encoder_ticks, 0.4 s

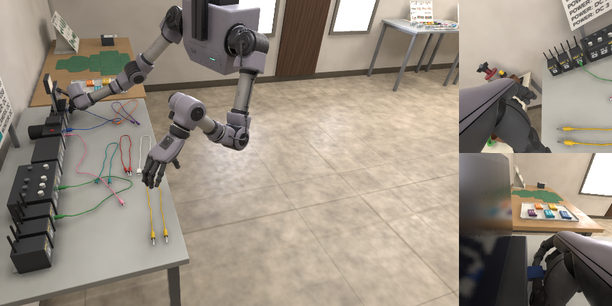R joints 25 28 37 -20 -67 142, 438 -701 30, 34 -32 -88, -73 -68 -3, 5, tips 11 32 107, 22 59 110, 5 45 63, -12 43 56, -28 40 51. L joints 19 13 118 13 -99 6, 521 322 262, 0 0 -100, -100 0 0, 96, tips 15 12 123, 26 -106 124, 5 -106 125, -16 -106 122, -40 -102 103. Torso joints 587. Base. Camera 942 1005 897, -60 -56 -57, -72 69 6
2332,2371,2474,1824,1280,3661,5,11,32,107,22,59,110,5,45,63,-12,43,56,-28,40,51,2263,2197,3389,2191,921,2118,96,15,12,123,26,-106,124,5,-106,125,-16,-106,122,-40,-102,103,587,0,0,2048

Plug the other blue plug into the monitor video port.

2322,2372,2491,1829,1271,3661,0,18,50,100,21,42,99,5,45,63,-12,43,56,-28,40,51,2262,2196,3389,2191,921,2118,96,15,12,123,26,-105,124,5,-106,125,-16,-106,122,-40,-102,103,587,0,0,2048
